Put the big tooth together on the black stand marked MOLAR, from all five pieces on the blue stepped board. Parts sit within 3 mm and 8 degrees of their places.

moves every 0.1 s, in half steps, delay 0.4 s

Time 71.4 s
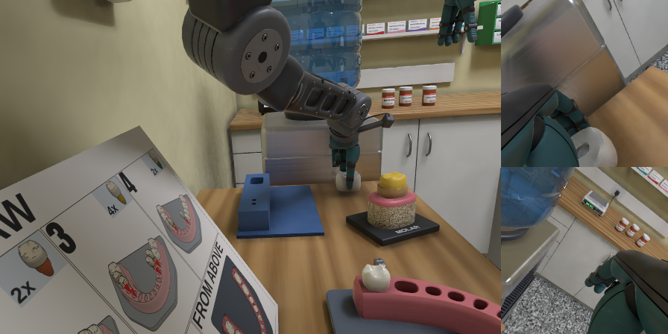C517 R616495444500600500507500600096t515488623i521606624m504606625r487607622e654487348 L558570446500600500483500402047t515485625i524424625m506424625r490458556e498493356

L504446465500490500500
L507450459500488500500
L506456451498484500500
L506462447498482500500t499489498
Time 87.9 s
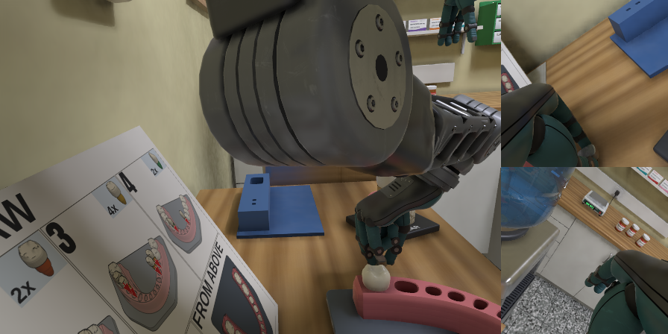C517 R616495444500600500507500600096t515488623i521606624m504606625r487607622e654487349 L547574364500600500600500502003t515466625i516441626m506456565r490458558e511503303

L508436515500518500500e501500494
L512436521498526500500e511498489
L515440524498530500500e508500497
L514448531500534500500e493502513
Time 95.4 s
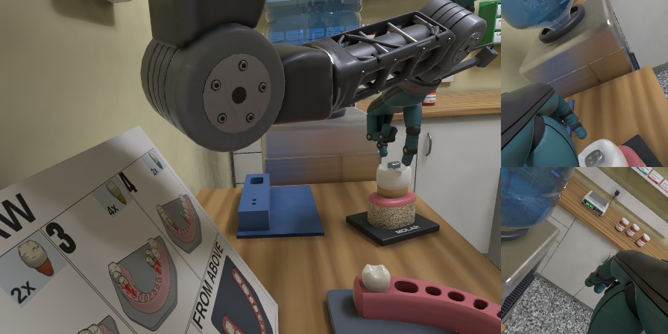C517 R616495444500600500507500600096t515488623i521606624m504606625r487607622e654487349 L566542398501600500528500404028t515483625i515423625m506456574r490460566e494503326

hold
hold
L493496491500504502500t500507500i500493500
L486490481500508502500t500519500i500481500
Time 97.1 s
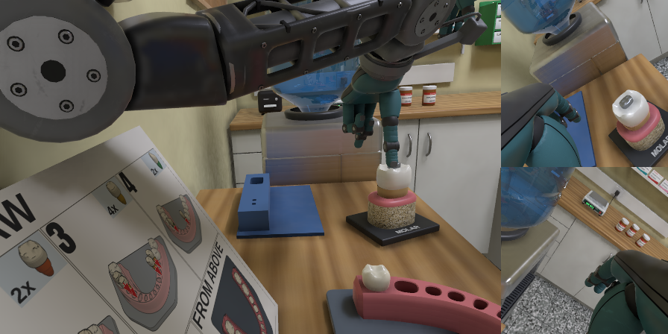C517 R616495444500600500507500600096t515488623i521606624m504606625r487607622e654487348 L547535377501600500509500400071t515512623i515395624m506456574r490460566e466495313

hold
hold
hold
hold
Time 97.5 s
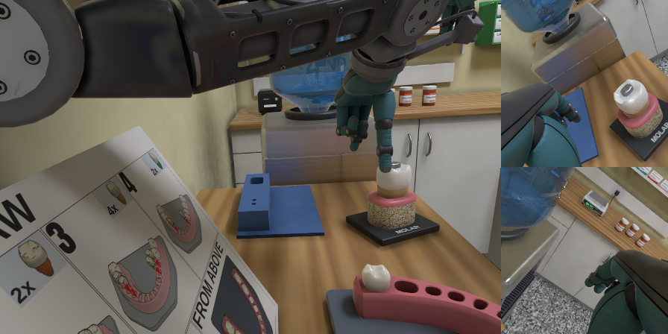C517 R616495444500600500507500600096t515488623i521606624m504606625r487607622e654487348 L545535373501600501506500400071t515512623i515395624m506456574r490460566e461492310

Le507502487
Le512504479
Le512504479
hold
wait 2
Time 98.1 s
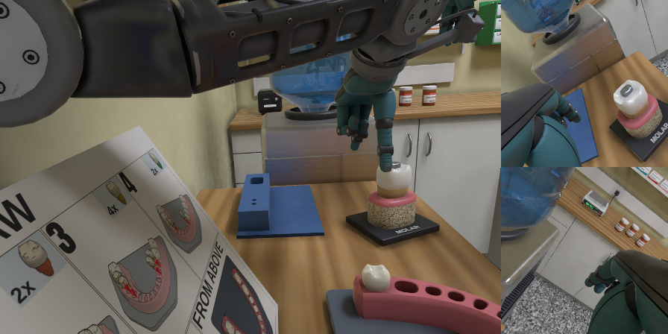C517 R615495444500600500507500600096t515488623i521606624m504606625r487607622e653487348 L544535373501600501506501400071t515512623i515395624m506456574r490460566e462492309

hold
hold
hold
hold
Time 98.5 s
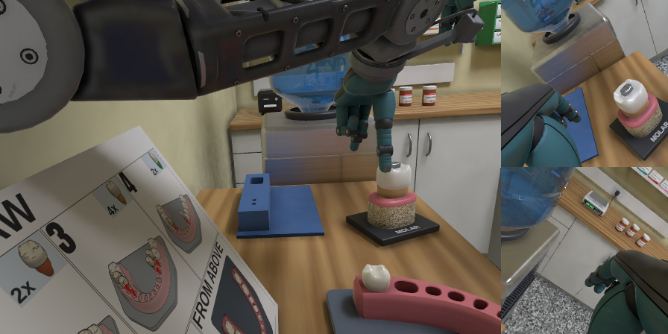C517 R615495444500600500507500600096t515488623i521606624m504606625r487607622e653487348 L544535373501600500506500400071t515512623i515395624m506456574r490460566e463493307

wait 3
L506498499e510504485
L512496501500502498500e530510460
L514496500500502496500e545512436
L506498501e554510423
L496502500e555504421
L488504499500498504500e547498434
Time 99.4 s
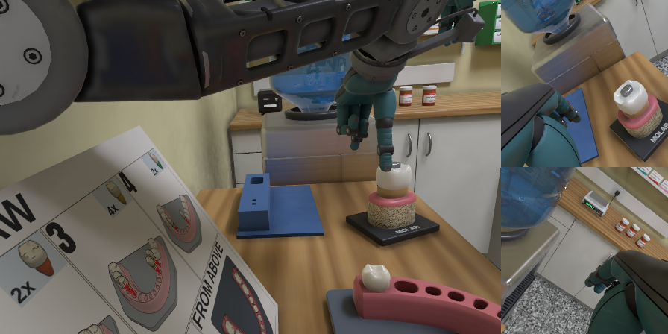C517 R615495444500600500507500600096t515488623i521606624m504606625r487607622e654487348 L545534373501600501506501400071t515512623i515395624m506456574r490460566e464493306

L488504499e529496458
hold
hold
hold
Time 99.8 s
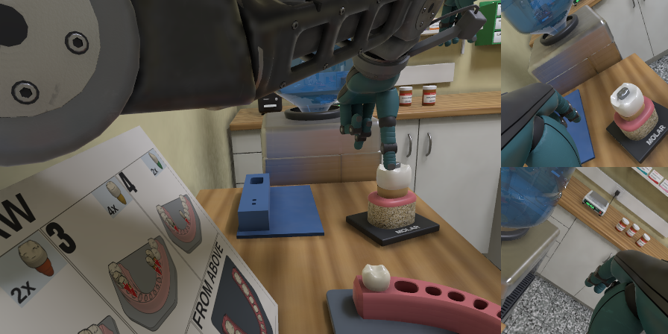C517 R615495444500600500507500600096t515488623i521606624m504606625r487607622e653487348 L546534373503600500505500400071t515512623i515395624m506456574r490460566e475495291

hold
hold
hold
hold
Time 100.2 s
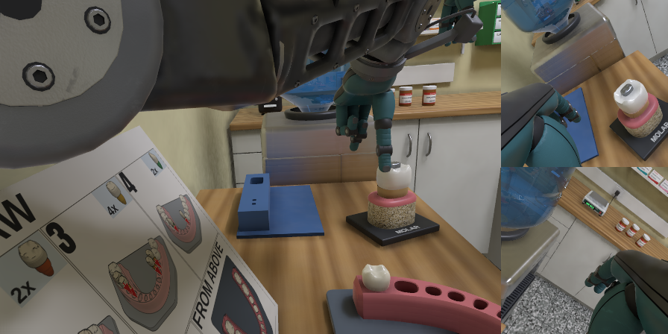C517 R615495444500600500507500600096t515488623i521606624m504606625r487607622e653487348 L544535373501600500506500400071t515512623i515395624m506456574r490460566e479495285

hold
hold
hold
hold
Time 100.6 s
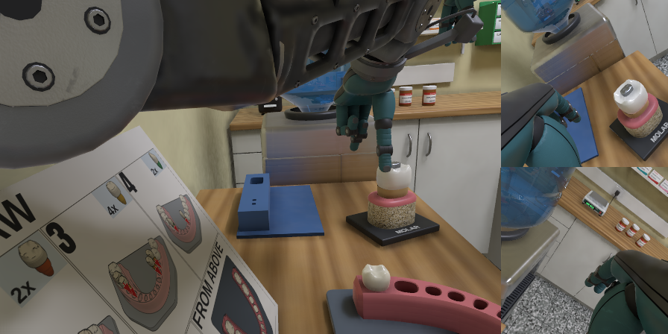C517 R615495444500600500507500600096t515488623i521606624m504606625r487607622e653487348 L544535373501600500506500400071t515512623i515395624m506456574r490460566e479495285

hold
hold
hold
hold
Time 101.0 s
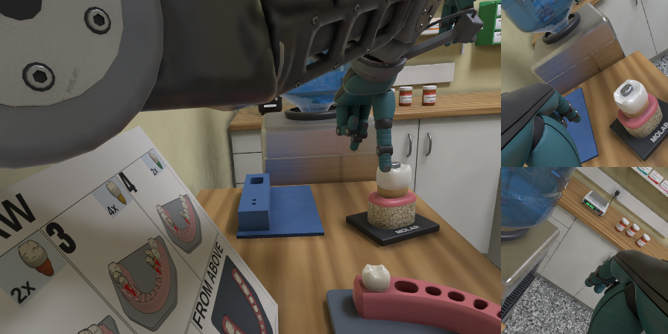C517 R615495444500600500507500600096t515488623i521606624m504606625r487607622e653487348 L544535373501600500506500400071t515512623i515395624m506456574r490460566e479495285

done
